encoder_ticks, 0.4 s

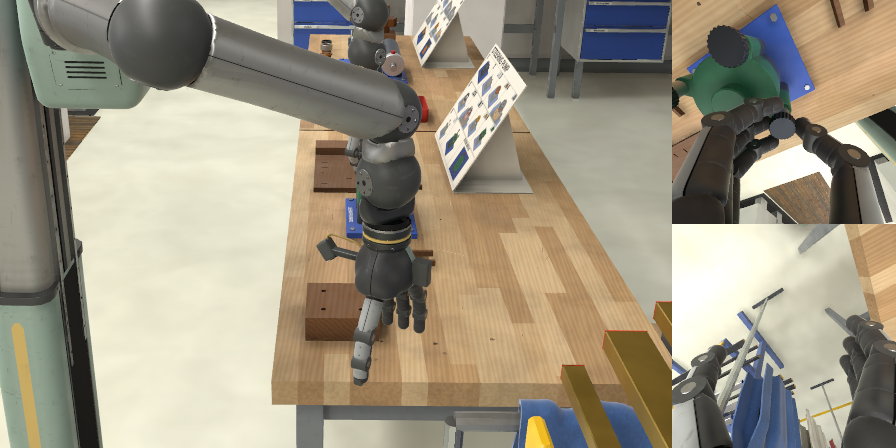R joints 104 65 -125 102 -66 2 61, 477 -413 191, 1 3 -100, 43 90 3, 122, tips 0 -71 144, 23 69 147, 0 69 147, -23 69 147. L joints 98 59 -125 104 -62 -3 -169, 467 364 150, -1 0 -100, -54 -84 0, 22, tips 0 19 145, 23 -10 144, 0 -21 147, -23 -11 145. Torso joints 923. Base. Camera 415 -1407 806, 0 91 -41, 100 1 1
3229,2791,630,3210,1298,2069,2739,122,0,-71,144,23,69,147,0,69,147,-23,69,147,3159,2715,627,3234,1346,2017,124,22,0,19,145,23,-10,144,0,-21,147,-23,-11,145,923,0,0,2048

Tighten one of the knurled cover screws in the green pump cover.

3229,2791,630,3210,1298,2069,2739,122,0,-70,145,23,69,147,0,69,147,-23,69,147,3153,2720,635,3235,1345,2010,175,20,0,19,145,23,-10,144,0,-21,147,-23,-12,144,923,0,0,2048
